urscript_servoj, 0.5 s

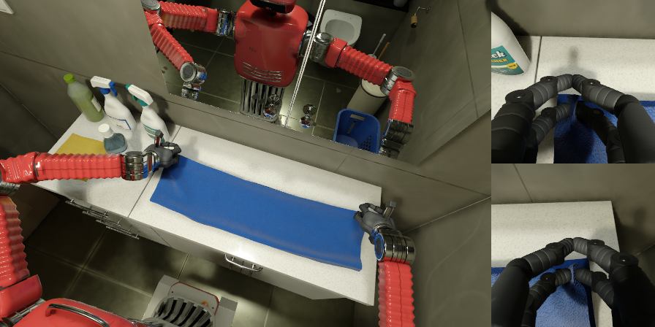R joints 104 75 -85 84 -98 56 -79, 668 -553 115, 70 0 -71, 0 -100 0, 0, tips 18 -4 147, 18 5 148, -18 9 145, -18 -8 145. L joints 129 39 -116 109 -115 61 -11, 661 171 116, 71 -1 -71, 0 -100 1, 0, tips 18 3 146, 18 -6 147, -18 -9 148, -18 8 148. Torso joints 314. Camera 257 -206 922, 48 11 -87, 32 -95 5
servoj([1.8156, 1.3034, -1.4862, 1.4671, -1.7021, 0.9821, -1.3704]) # right
rq_move(255) # right
set_thumb([0.018, -0.004, 0.147]) # right
set_index([0.018, 0.005, 0.148]) # right
set_middle([-0.018, 0.009, 0.145]) # right
set_ring([-0.018, -0.008, 0.145]) # right
servoj([2.2432, 0.6785, -2.0303, 1.8946, -2.0084, 1.0629, -0.1914]) # left
rq_move(255) # left
set_thumb([0.018, 0.003, 0.146]) # left
set_index([0.018, -0.006, 0.147]) # left
set_middle([-0.018, -0.009, 0.148]) # left
set_ring([-0.018, 0.008, 0.148]) # left
set_torso([0.314])

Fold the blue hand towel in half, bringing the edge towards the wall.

servoj([1.7241, 1.2605, -1.5103, 1.4074, -1.7149, 0.8673, -1.3739]) # right
set_thumb([0.018, 0.022, 0.130]) # right
set_index([0.018, -0.033, 0.120]) # right
set_middle([-0.018, -0.023, 0.125]) # right
set_ring([-0.018, 0.023, 0.125]) # right
servoj([2.1470, 0.6424, -2.0668, 1.8314, -2.1090, 1.0026, -0.1503]) # left
set_thumb([0.018, -0.021, 0.130]) # left
set_index([0.018, 0.031, 0.121]) # left
set_middle([-0.018, 0.030, 0.121]) # left
set_ring([-0.018, -0.031, 0.120]) # left
set_torso([0.315])
